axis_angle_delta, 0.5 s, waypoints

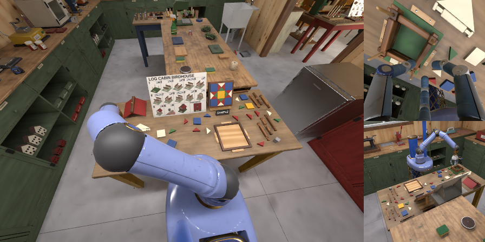R 364 400 129, -2 4 -100, 2 -100 -4, 38, tips 0 -29 146, 22 13 146, -22 14 146. Base. Head -8 55. Camera 11 141 768, 57 -8 -82, -14 -99 0

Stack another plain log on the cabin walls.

position: 1.1 -11.4 1.9; rotation: -0.77 0.64 0.00 0.4; gripper: 3.9; thumb: 0.0 0.1 0.0; index: 0.1 0.0 0.0; middle: -0.2 0.0 0.0
base: 0.0 0.0 0.0
head: -0.1 -0.1
